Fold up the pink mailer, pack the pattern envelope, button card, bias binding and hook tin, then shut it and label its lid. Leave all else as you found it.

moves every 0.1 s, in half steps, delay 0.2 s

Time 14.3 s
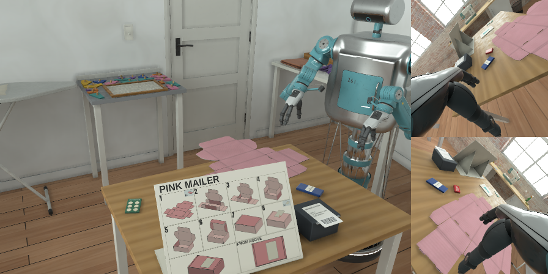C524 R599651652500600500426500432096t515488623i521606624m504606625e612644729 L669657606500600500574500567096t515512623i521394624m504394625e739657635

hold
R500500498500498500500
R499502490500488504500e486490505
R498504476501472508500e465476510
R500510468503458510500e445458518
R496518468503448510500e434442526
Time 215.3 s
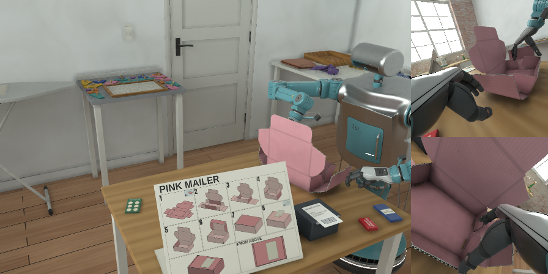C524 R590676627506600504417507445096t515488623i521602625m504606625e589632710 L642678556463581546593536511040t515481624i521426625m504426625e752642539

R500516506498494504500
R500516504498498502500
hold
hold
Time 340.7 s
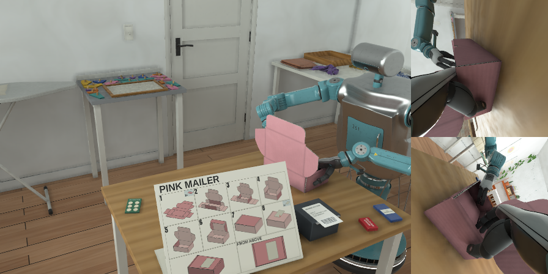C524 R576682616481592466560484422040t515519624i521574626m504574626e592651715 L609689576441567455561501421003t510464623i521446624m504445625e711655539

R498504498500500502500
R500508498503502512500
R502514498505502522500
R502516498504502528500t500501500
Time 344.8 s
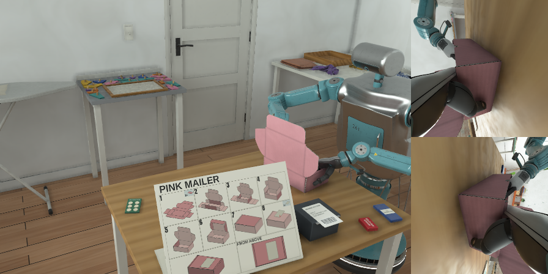C524 R574690619439569461560508420009t514535623i521559624m504558624e595655726 L609689576441567455561501421003t510464623i521446624m504445625e711655539

Rt502506499
Ri500498500m500497499
hold
R492530503t502512496i500495499m501495498
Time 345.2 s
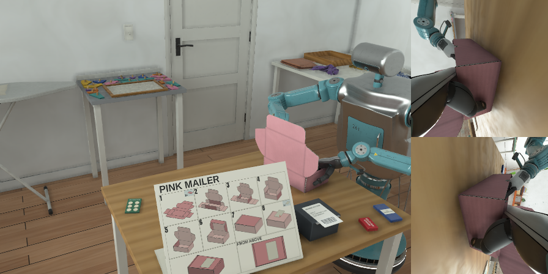C524 R574690619439570462560508420008t514535623i521559623m504557625e595655726 L609689576441567455561501421003t510464623i521446624m504445625e711655539

R490532505t502515495i500493498m501494498
Rt502516495i500493498m501494498
Rm500494498
Rt503516495i500494498
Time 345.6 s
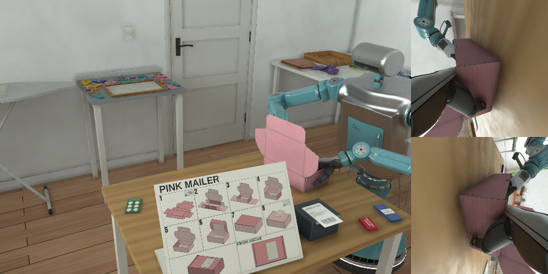C524 R574690619439570462559508420005t514536623i521556623m504555625e595655726 L609689576441567455561501421003t510464623i521446624m504445625e711655539

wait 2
Rt502514495i499495498
Rt502511496i499496499m500495498
R492534503498496506500t502509497i500498499m500496498
R492534503503496508500t502508498
R492534503503496508500t502507498i500499500m501497499
R492534503503498508500i500499500
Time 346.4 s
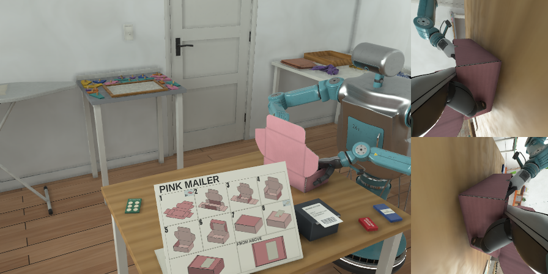C524 R574690619439569462559509420005t514536623i520556624m504555625e595655726 L609689576441567455561501421003t510464623i521446624m504445625e711655539

R492532503501498508500t502506498
Ri500499500m500497499
R492528505498498504500
hold
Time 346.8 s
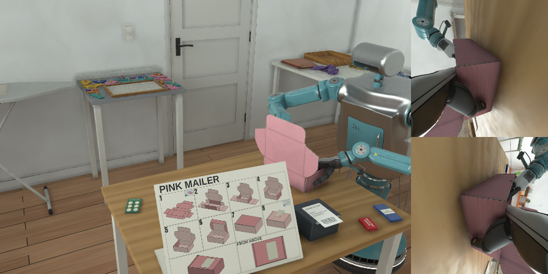C524 R574691619437569465559513421006t514535623i521557624m505555625e594655725 L609689576441567455561501421003t510464623i521446624m504445625e711655539

Rt502506499
Ri500499499
Rt502508498i500498499
Rt502515495i500494498m500494498
Rt503519493i499491497m500493497
R492528503
Rt503520492i499490496m501492496
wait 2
R496516502t501510497i500495499m500496499 L500522498t504487496i499507497m500504498
R498506500t500499500i500500501m499500500 L500520500t501500500i500501500m500501500
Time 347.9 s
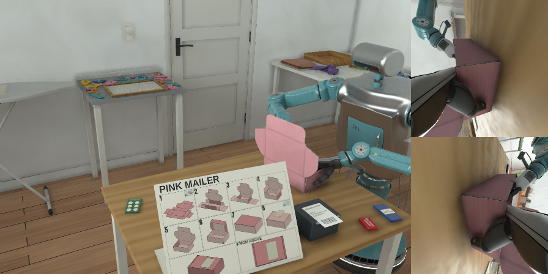C524 R574691619437569465559514421004t514536623i520556624m505555625e594655724 L609689576441567455561501421003t510464623i521446624m504445625e711655539

R500496500i500501500m499501500 L500510500t500501500i500499500m500499500
R500486500t500499500i500502500m500502500 L500496500t501501500i500498500m500498500
R500472502490498499500t500499499i500502499m500502499 L500480500t501501500i500498500m500497500
R500458504486500493500t500498500i500503500m500503500 L502462502t501502500i500497500m500497500
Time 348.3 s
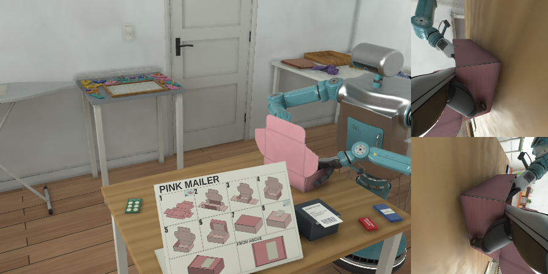C524 R574691619437569465559514421008t515534624i520557625m504556625e594655725 L609690576442569455561500421007t509467623i521445624m504444625e710654539

R507444508486500493500t500492500i500508500m500510500 L508444505t503508500i500490500m500490500
R511432511489500491500t500493501 L512432507502500500500t504507500
R515424521495504484500i501505501 L523424509510496495500t504504501i500492501
R516426531500510476500i501502501 L532426506517492489500e507450488
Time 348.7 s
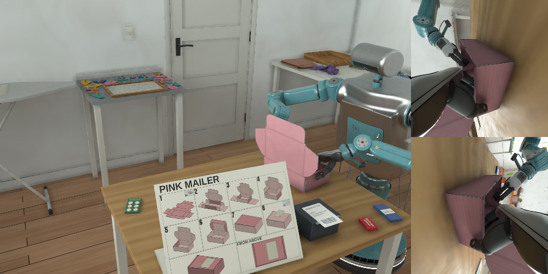C524 R575680620439568459560505420018t515530624i520563625m504563625e594652728 L610680577442568455561500421018t511471624i521438624m504438625e710651538

R516442535504512472500 L536440502523488484500t502500501
R514458537508514469500 L536456500527488482500
R512468535508514469500 L534466498527486484500
R510474531508512473500 L532474498523488486500
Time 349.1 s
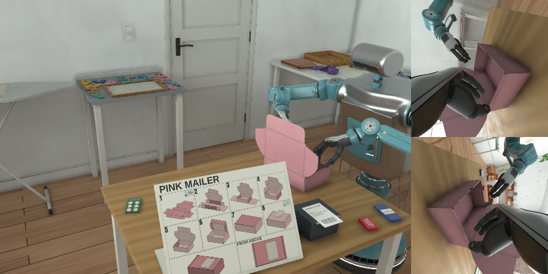C524 R579666627449578463554495416026t514526624i521567625m504567625e594646732 L617666578451578462566505425026t514474625i521433625m504433625e712642536

R505486520505506484500 L520486499513492491500
R500496506502502494500i500501500e500488504
Re500492502
hold
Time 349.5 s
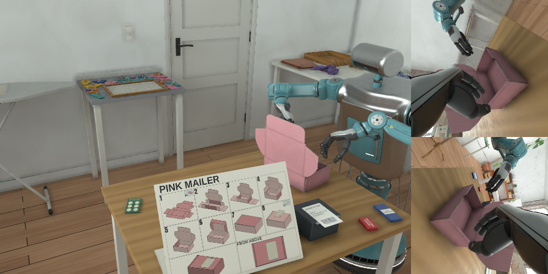C524 R582662633460586470547491412026t514526624i521567625m504567625e594642735 L623662578460586469572509431026t515474625i521433625m504433625e715638535

R500502500
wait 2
R498502500
hold
R500502500
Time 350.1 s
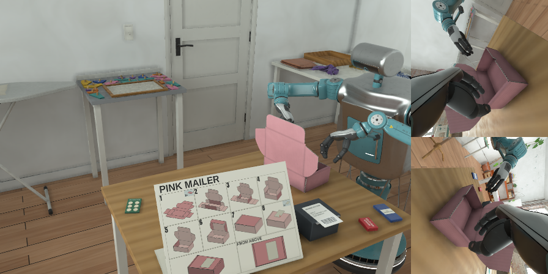C524 R581662633460586470547491412026t514526624i521568626m504567625e594641735 L623662578460586469572509431026t515474625i521433625m504433625e715638535

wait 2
R496506472509502487500 L512504505508500493500
R494512442518504475500 L527506510511500487500
R495514426522504469500 L529508508511500485500
R495514430522506471500 L524506506509500487500
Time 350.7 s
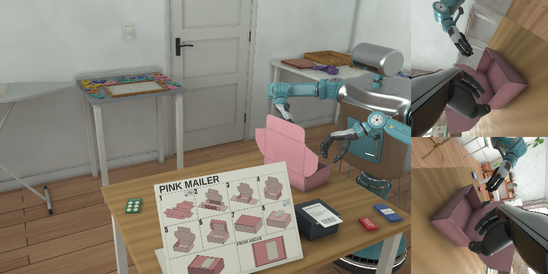C524 R581662631463588472546491412026t514526624i521568626m504567625e593641732 L624662579461588471572509431026t515474625i521433625m504433625e715638535

R494512436520506473500 L514502505
R494512444519504477500 L504500502504500498500
R498508466511502485500
R499502488
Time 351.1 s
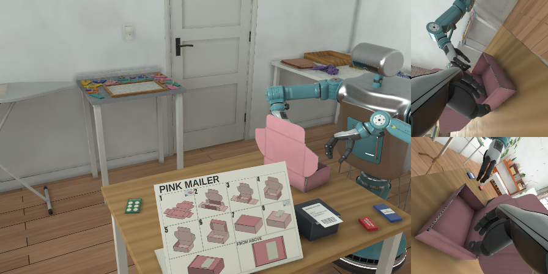C524 R581666617483598488542496409026t514526624i521568626m504567625e590639710 L629663581469592477573507432026t515474625i521433625m504433625e717637534

L500500502
hold
hold
B500496502
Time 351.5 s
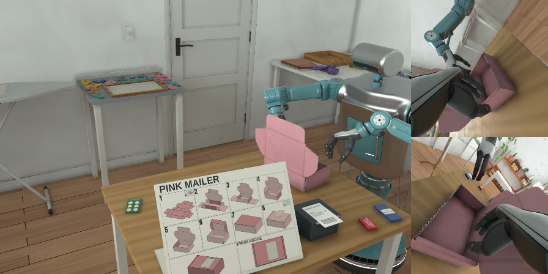C524 R580666613490599493541498409026t514526624i521568626m504567625e590638703 L629663581469592478573508432026t515474625i521433625m504433625e717637534

B500489505
B499480509
B499472512
B499465515
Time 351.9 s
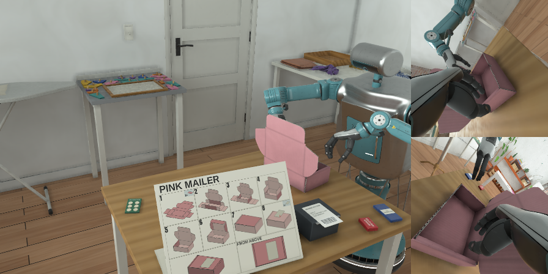C524 R580667613490599493541498409026t514526624i521568626m504567625e589638704 L629663582469592478573508432026t515474625i521433625m504433625e717637536

B499458518
B499452521
B500447523
B500442525
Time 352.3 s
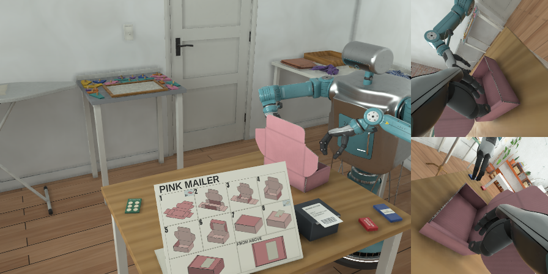C524 R575667620490599492545498411026t514526624i521568626m504567625e580638711 L626663591470592476576508436026t515474625i521433625m504433625e716637549

B499438527
B499435529
B499433530
B500431530
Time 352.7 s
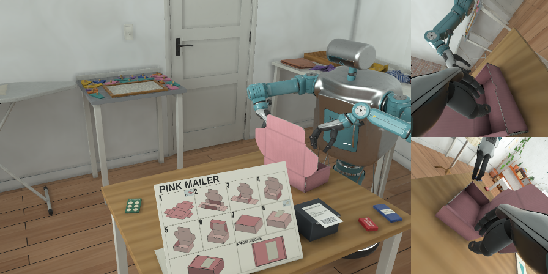C524 R567667631491599492552498415026t514526624i521568626m504567625e565638722 L619663605472592474581508442026t515474625i521433625m504433625e713637571

B500431530
B500432530
B499434529
B499437528
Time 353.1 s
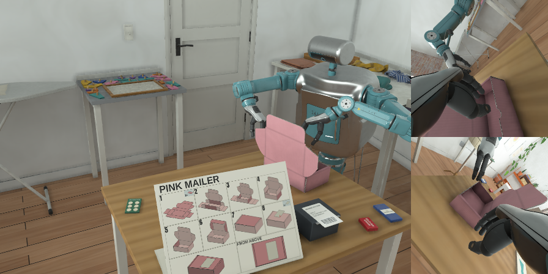C524 R555667643491599491560498420026t514526624i521568626m504567625e545638733 L610663622475592471586508450026t515474625i521433625m504433625e707637597

B499440526
B499444524
B499449522
B500456520
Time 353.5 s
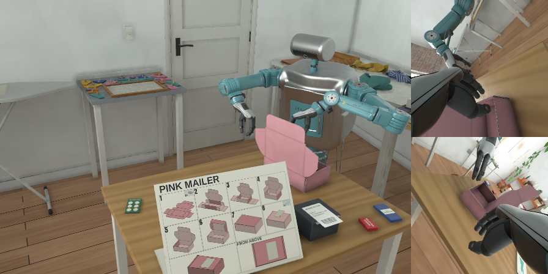C524 R544667653492599490567498425026t514526624i521568626m504567625e526638742 L600663637477592469590508457026t515474625i521433625m504433625e699637620

B500462517
B499469514
B499476510
B499484507
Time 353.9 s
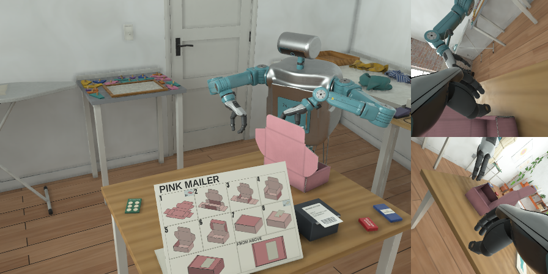C524 R535667659493599489571498430026t514526624i521568626m504567625e512638747 L592663647479592468593508463026t515474625i521433625m504433625e692637636

B500492503
B501497501
B502497502
B505492505
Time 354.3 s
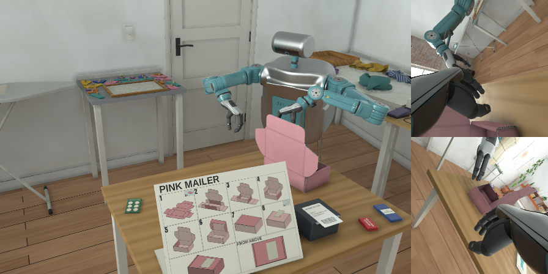C524 R532667661493599489573497431026t514526624i521568626m504567625e506638748 L589663651480592467593508465026t515474625i521433625m504433625e689637642

B507487508
B510482510
B512478512
B514474514
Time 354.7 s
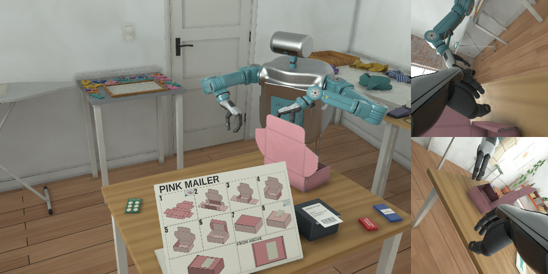C524 R530667660493599489574498432026t514526624i521568626m504567625e503638747 L588663650481592467594508467026t515474625i521433625m504433625e687637643

B516471517
B519467519
B521464521
B523461523
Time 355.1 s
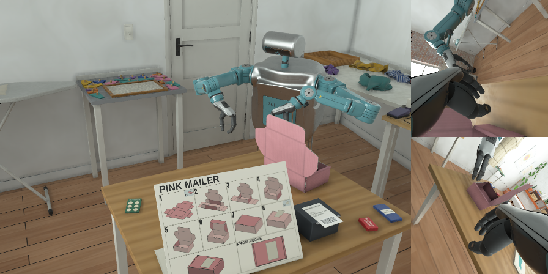C524 R522667657494599489577498436026t514526624i521568626m504567625e491638742 L580663650482592466595508471026t515474625i521433625m504433625e680637647

B525457524
B526454526
B528452528
B530449530
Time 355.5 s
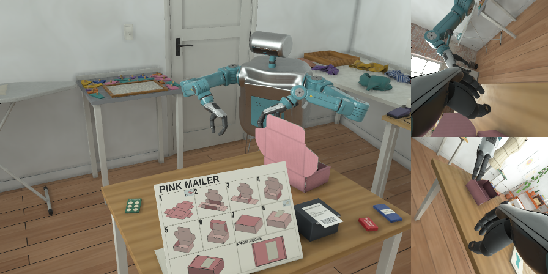C524 R511666651494599488581498441026t514526624i521568626m504567625e474638734 L569663648484592465597508478026t515474625i521433625m504433625e669637652

B532446531
B533444532
B533443533
B534442534
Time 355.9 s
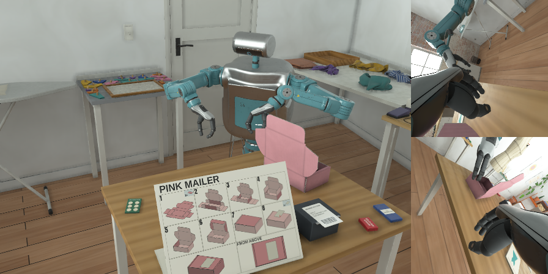C524 R496667642496599488586498449026t514526624i521568626m504567625e452638721 L555663644488592464599508487026t515474625i521433625m504433625e654637657

B536440535
B537439535
B537438536
B537438536
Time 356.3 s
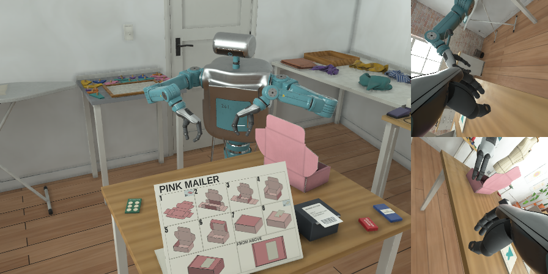C524 R481666630497599488591498458026t514526624i521568626m504567625e428638704 L539663638492592463600508497026t515474625i521433625m504433625e636637662

B537437536
B537437536
B537438536
B536439536
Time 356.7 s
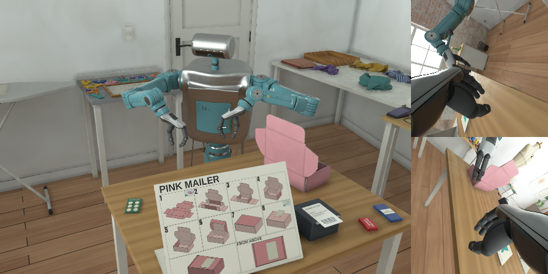C524 R466667615498599487595498469026t514526624i521568626m504567625e405638683 L522663630496592462599508508026t515474625i521433625m504433625e616637665

B536440535
B535441534
B534442534
B533443533
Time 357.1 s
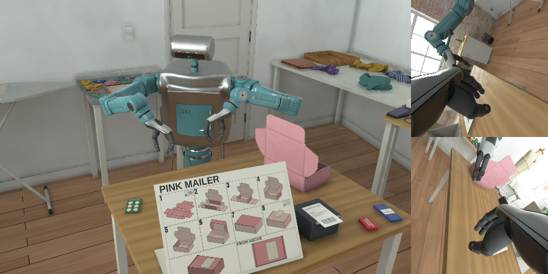C524 R453667599500599487598498480026t514526624i521568626m504567625e385638660 L507663621500592462598508519026t515474625i521433625m504433625e596637665

B532445532
B531448530
B529450528
B527453527
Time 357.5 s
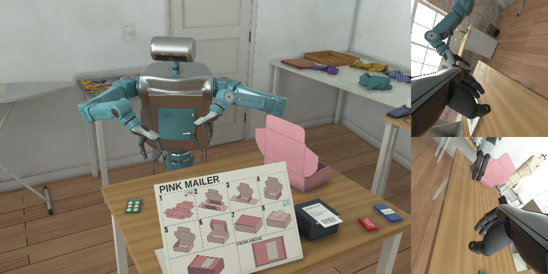C524 R442667584501599487599498490026t514526624i521568626m504567625e368638637 L494663610504592462595508529026t515474625i521433625m504433625e578637664

B526456526
B524459524
B522462522
B520466520
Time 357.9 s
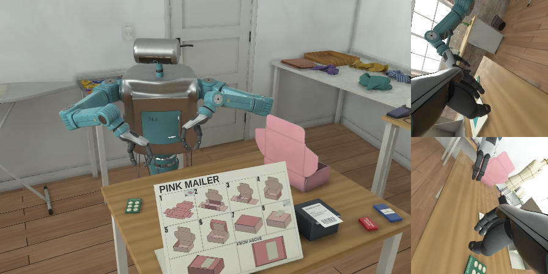C524 R434667570502599487600498498026t514526624i521568626m504567625e357638616 L484663600507592462592508537026t515474625i521433625m504433625e563637661

B517469518
B515473515
B513477513
B511481511
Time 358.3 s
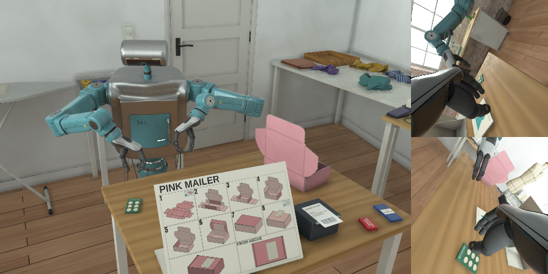C524 R430667559503599488600498505026t514526624i521568626m504567625e349638601 L477663593510592463590508543026t515474625i521433625m504433625e553637658

B508485509
B506489506
B504493504
hold
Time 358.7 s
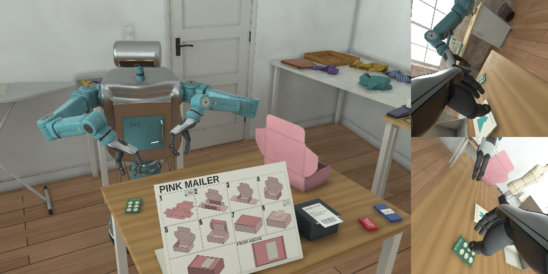C524 R428667553503599488600498508026t514526624i521568626m504567625e346638592 L474663588511592464588508546026t515474625i521433625m504433625e547637657

hold
hold
R514506471508502503500 L508502465508500503500
R526516442516504505500 L517506427514502505500
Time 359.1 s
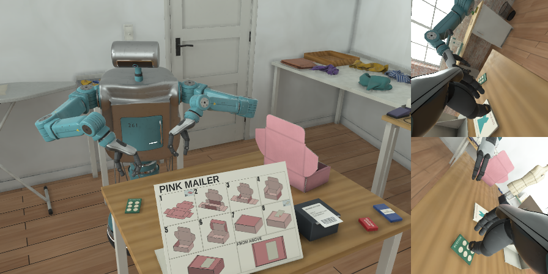C524 R427667551504599488600498509026t514526624i521568626m504567625e345638590 L473663587511592464588508547026t515474625i521433625m504433625e546637656

R530540440518504505500 L526510404521502509500
R521560457512504503500 L527510398521500509500
R511562477506502502500 L525508394521500509500
R503552490 L525508394521502509500
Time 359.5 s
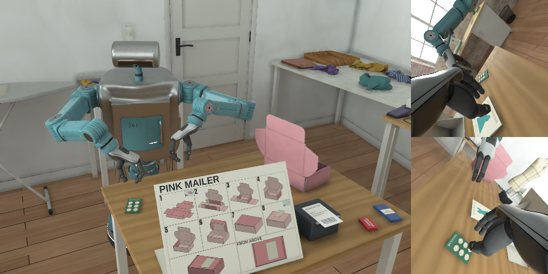C524 R431671543501600497600499507026t514526624i521568626m504567625e358637588 L476665575508596473588506547026t515474625i521433625m504433625e541638648

R500530498 L524508404518502507500
L521506416516500505500
L518506431512500505500
L514504445508500503500
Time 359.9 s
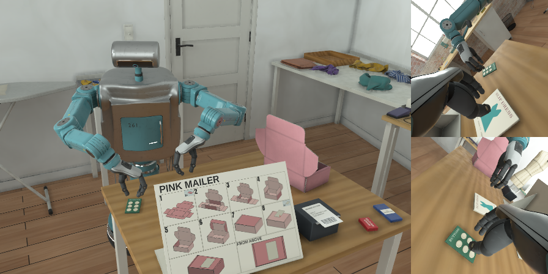C524 R433681540500600500600500506026t514526624i521568626m504567625e363641589 L481666554501599488588505547026t515474625i521433625m504433625e527638632

L513504455508498501500
R500500500 L510502463506498500500
L505502480504500500500
hold
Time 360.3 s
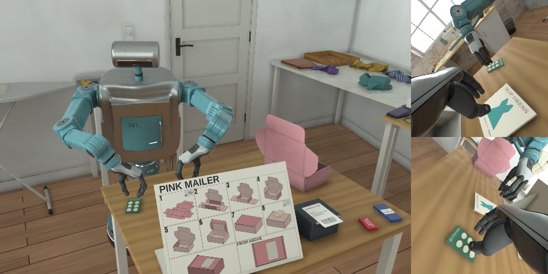C524 R433681540500600500600500506026t514526624i521568626m504567625e363642589 L484668542497600497588504547026t515474625i521433625m504433625e511632621

hold
hold
hold
hold
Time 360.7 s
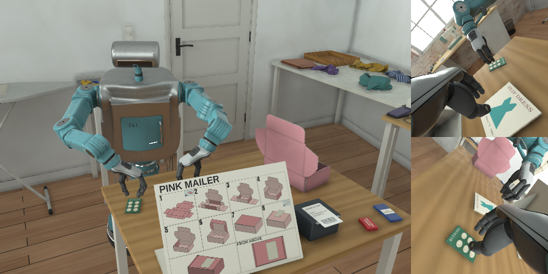C524 R433681540500600500600500506026t514526624i521568626m504567625e363642589 L484668540497600499588503547026t515474625i521433625m504433625e503629618

hold
R500498498
hold
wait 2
Rt501499500i500502500
